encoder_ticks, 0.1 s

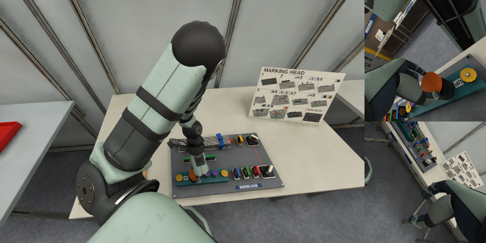R joints 149 36 -66 97 -69 -42 -80, 322 -485 182, 0 0 -100, 57 82 0, 51, tips 12 8 104, 20 71 105, 5 71 105, -8 34 56. L joints 136 -9 -13 135 -49 -22 -115, 271 112 105, -2 -1 -100, 50 86 -2, 26, tips 13 -12 105, 13 -64 105, 5 -38 53, -8 -35 48. Torso joints 777. Base. Head 40 52. Camera 111 47 654, 47 40 -78, 64 -76 0
3740,2455,1293,3149,1264,1572,1135,51,12,8,104,20,71,105,5,71,105,-8,34,56,3600,1945,1905,3588,1492,1798,739,26,13,-12,105,13,-64,105,5,-38,53,-8,-35,48,777,0,0,2048,2505,2635

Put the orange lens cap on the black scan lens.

3740,2454,1294,3150,1264,1573,1135,51,12,7,105,20,71,105,5,71,105,-8,34,56,3594,1951,1899,3587,1492,1806,723,11,15,-27,103,15,-49,102,5,-38,53,-9,-36,47,777,0,0,2048,2504,2635
